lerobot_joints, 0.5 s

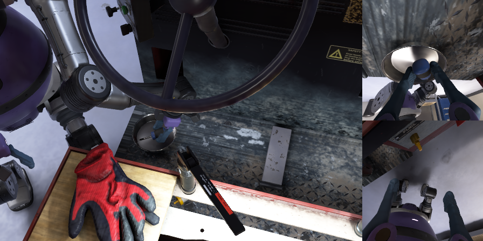R joints 77 16 -82 104 -101 98 -93, 404 -15 359, 0 0 -100, 0 -100 0, 100. L joints 64 -7 125 86 110 77 -18, 311 406 58, -10 -39 -91, 97 -26 0, 34. Torso joints 80. Camera 1001 179 1217, -50 22 -84, 48 87 -5
{"right_j1.pos": 77.3, "right_j2.pos": 15.8, "right_j3.pos": -81.6, "right_j4.pos": 104.0, "right_j5.pos": -100.7, "right_j6.pos": 97.6, "right_j7.pos": -93.4, "right_grip.pos": 100, "left_j1.pos": 64.4, "left_j2.pos": -7.4, "left_j3.pos": 124.6, "left_j4.pos": 86.0, "left_j5.pos": 110.0, "left_j6.pos": 76.6, "left_j7.pos": -17.7, "left_grip.pos": 34, "t1.pos": 80.2}

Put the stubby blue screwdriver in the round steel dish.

{"right_j1.pos": 77.3, "right_j2.pos": 15.8, "right_j3.pos": -81.6, "right_j4.pos": 104.0, "right_j5.pos": -100.7, "right_j6.pos": 97.6, "right_j7.pos": -93.4, "right_grip.pos": 100, "left_j1.pos": 62.2, "left_j2.pos": -6.5, "left_j3.pos": 125.4, "left_j4.pos": 82.1, "left_j5.pos": 111.2, "left_j6.pos": 74.5, "left_j7.pos": -16.3, "left_grip.pos": 0, "t1.pos": 80.2}
